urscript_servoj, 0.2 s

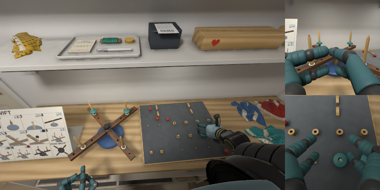R joints -61 30 32 118 32 -24 108, 301 -506 103, 69 -22 -69, -31 -95 0, 53, tips 19 -35 131, 19 35 131, -19 35 131, -19 -34 131. L joints -51 20 -13 115 -2 37 95, 319 134 193, 89 -43 16, -43 -90 0, 0, tips 1 0 133, 19 -13 105, -19 -13 106, -19 13 105. Torso joints 822. Base. Head -24 46. Camera 123 -34 724, 64 -28 -72, -41 -91 0
servoj([-1.0716, 0.5187, 0.5597, 2.0637, 0.5555, -0.4151, 1.8817]) # right
rq_move(133) # right
set_thumb([0.019, -0.035, 0.131]) # right
set_index([0.019, 0.035, 0.131]) # right
set_middle([-0.019, 0.035, 0.131]) # right
set_ring([-0.019, -0.034, 0.131]) # right
servoj([-0.8851, 0.3534, -0.2255, 2.0147, -0.0394, 0.6540, 1.6512]) # left
rq_move(255) # left
set_thumb([0.001, 0.000, 0.133]) # left
set_index([0.019, -0.013, 0.105]) # left
set_middle([-0.019, -0.013, 0.106]) # left
set_ring([-0.019, 0.013, 0.105]) # left
set_torso([0.822])
set_base([0.000, 0.000, 0.0000])
set_head([-0.4197, 0.7991])

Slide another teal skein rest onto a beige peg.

servoj([-1.0098, 0.4571, 0.5475, 1.9842, 0.5318, -0.4017, 1.8670]) # right
rq_move(132) # right
set_ring([-0.019, -0.035, 0.131]) # right
servoj([-0.8855, 0.3535, -0.2253, 2.0156, -0.0393, 0.6536, 1.6511]) # left
rq_move(254) # left
set_thumb([0.001, -0.001, 0.132]) # left
set_ring([-0.019, 0.013, 0.106]) # left
set_base([0.000, 0.000, 0.0001])
